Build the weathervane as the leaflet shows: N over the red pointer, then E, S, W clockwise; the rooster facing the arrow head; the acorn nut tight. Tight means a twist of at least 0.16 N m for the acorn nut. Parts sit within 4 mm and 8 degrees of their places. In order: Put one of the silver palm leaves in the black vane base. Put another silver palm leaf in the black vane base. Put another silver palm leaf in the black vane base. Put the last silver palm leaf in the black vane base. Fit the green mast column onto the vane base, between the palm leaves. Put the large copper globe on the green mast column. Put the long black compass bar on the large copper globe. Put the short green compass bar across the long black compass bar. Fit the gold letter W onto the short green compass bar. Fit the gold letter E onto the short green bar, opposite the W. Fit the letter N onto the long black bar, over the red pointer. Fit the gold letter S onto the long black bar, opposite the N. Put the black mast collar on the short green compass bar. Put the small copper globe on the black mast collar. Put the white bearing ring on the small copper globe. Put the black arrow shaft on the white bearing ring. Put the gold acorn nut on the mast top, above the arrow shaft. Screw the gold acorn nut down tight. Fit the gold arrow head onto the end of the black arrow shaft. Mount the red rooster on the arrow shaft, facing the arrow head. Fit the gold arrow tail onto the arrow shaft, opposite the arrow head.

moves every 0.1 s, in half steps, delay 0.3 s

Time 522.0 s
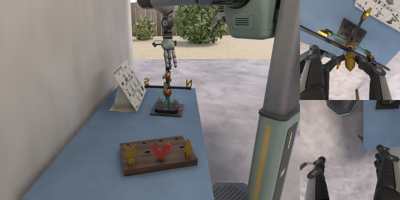C521 R621540649500600500401500517126t500425645i523574647m500574647r477574647e690454629 L524574590500600500495500600022t500521645i523416643m500481646r477413641e496484525

L499498497502576501500
L499498497500578500500
L499498497500580500500
L501498496502580501500
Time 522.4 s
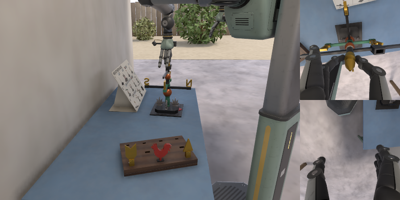C521 R621540649500600500401500516126t500425645i523574647m500574647r477574647e690454629 L524574590500600501551499586022t500521645i523416643m500481646r477413641e497481525

L501498496502578501500
L501498496500578500500
L501498496500580500500
L501498498500578500500
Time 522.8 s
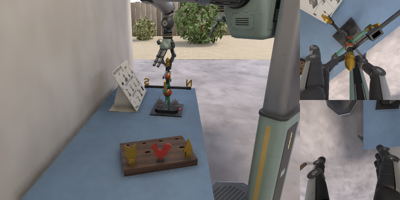C521 R621540649500600500401500516126t500425645i523574647m500574647r477574647e690454629 L524574590500600501591500542022t500521645i523416643m500481646r477413641e497478526

L501498498500578500500
L501498496502570501500
L501498496502542501500
hold
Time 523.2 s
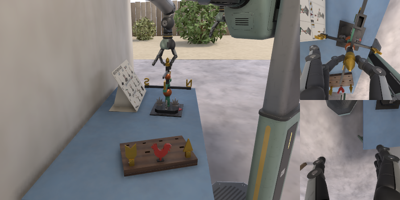C521 R621540649500600500401500516126t500425645i523574647m500574647r477574647e690454629 L524574590500600500599500483022t500521645i523416643m500481646r477413641e498475527

hold
Le498516499
Lt500496499i500498499m500506498
Lt500501500i500499500m500501500
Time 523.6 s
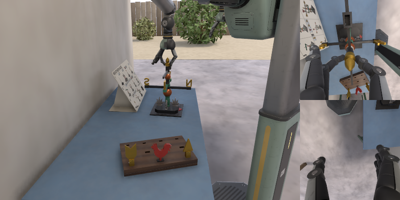C521 R621540649500600500401500516126t500425645i523574647m500574647r477574647e690454629 L524574590500600501594500465022t500520645i523416643m500481646r477413641e498473527

Lm500499500
Lt500501500
Lt500501500i500501500m500499500
Lt500502500i500498499r500498499
